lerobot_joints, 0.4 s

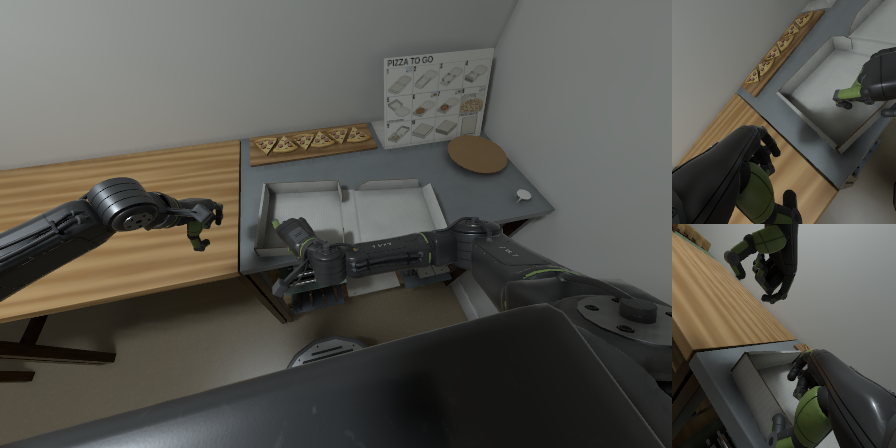R joints 44 25 -88 114 -13 -65 75, 426 46 870, 36 18 -92, 82 41 40, 30, tips 16 16 107, 16 78 108, 6 44 74, -10 40 66, -22 39 60. L joints 66 60 -77 119 57 -67 43, 442 210 945, -15 5 -99, -93 32 16, 30, tips 16 -16 107, 16 -78 107, 6 -44 74, -10 -40 66, -21 -39 60. Torso joints 476. Base. Head -13 56. Camera 92 -14 1432, 54 -13 -83, -22 -97 0
{"right_j1.pos": 43.9, "right_j2.pos": 25.4, "right_j3.pos": -87.7, "right_j4.pos": 113.5, "right_j5.pos": -12.7, "right_j6.pos": -64.9, "right_j7.pos": 74.7, "right_grip.pos": 31, "right_thumb_x.pos": 16.0, "right_thumb_y.pos": 15.9, "right_thumb_z.pos": 106.9, "right_index_x.pos": 15.9, "right_index_y.pos": 78.1, "right_index_z.pos": 107.5, "right_middle_x.pos": 6.3, "right_middle_y.pos": 43.7, "right_middle_z.pos": 74.3, "right_ring_x.pos": -9.8, "right_ring_y.pos": 40.1, "right_ring_z.pos": 66.4, "right_little_x.pos": -21.6, "right_little_y.pos": 39.2, "right_little_z.pos": 59.7, "left_j1.pos": 66.2, "left_j2.pos": 60.0, "left_j3.pos": -77.2, "left_j4.pos": 118.9, "left_j5.pos": 57.1, "left_j6.pos": -67.2, "left_j7.pos": 42.9, "left_grip.pos": 32, "left_thumb_x.pos": 16.0, "left_thumb_y.pos": -15.6, "left_thumb_z.pos": 107.2, "left_index_x.pos": 15.9, "left_index_y.pos": -78.4, "left_index_z.pos": 107.5, "left_middle_x.pos": 6.1, "left_middle_y.pos": -43.7, "left_middle_z.pos": 74.1, "left_ring_x.pos": -9.7, "left_ring_y.pos": -40.4, "left_ring_z.pos": 66.4, "left_little_x.pos": -21.5, "left_little_y.pos": -39.2, "left_little_z.pos": 59.6, "t1.pos": 476.0, "forward.pos": 0.0, "left.pos": 0.0, "turn_left.pos": 0.0, "pan.pos": -13.0, "tilt.pos": 56.4}

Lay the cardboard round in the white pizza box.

{"right_j1.pos": 47.5, "right_j2.pos": 25.8, "right_j3.pos": -85.6, "right_j4.pos": 119.1, "right_j5.pos": -7.1, "right_j6.pos": -70.0, "right_j7.pos": 71.7, "right_grip.pos": 32, "right_thumb_x.pos": 15.9, "right_thumb_y.pos": 15.5, "right_thumb_z.pos": 106.5, "right_index_x.pos": 15.6, "right_index_y.pos": 78.0, "right_index_z.pos": 107.5, "right_middle_x.pos": 6.2, "right_middle_y.pos": 42.8, "right_middle_z.pos": 74.3, "right_ring_x.pos": -9.8, "right_ring_y.pos": 40.5, "right_ring_z.pos": 66.2, "right_little_x.pos": -21.3, "right_little_y.pos": 39.2, "right_little_z.pos": 59.3, "left_j1.pos": 66.2, "left_j2.pos": 60.0, "left_j3.pos": -77.2, "left_j4.pos": 118.9, "left_j5.pos": 57.1, "left_j6.pos": -67.3, "left_j7.pos": 42.9, "left_grip.pos": 32, "left_thumb_x.pos": 16.1, "left_thumb_y.pos": -15.3, "left_thumb_z.pos": 107.2, "left_index_x.pos": 15.7, "left_index_y.pos": -78.4, "left_index_z.pos": 107.4, "left_middle_x.pos": 6.1, "left_middle_y.pos": -43.7, "left_middle_z.pos": 74.2, "left_ring_x.pos": -9.7, "left_ring_y.pos": -40.7, "left_ring_z.pos": 65.5, "left_little_x.pos": -21.4, "left_little_y.pos": -39.2, "left_little_z.pos": 59.7, "t1.pos": 475.3, "forward.pos": 0.0, "left.pos": -0.1, "turn_left.pos": 0.0, "pan.pos": -12.9, "tilt.pos": 56.4}
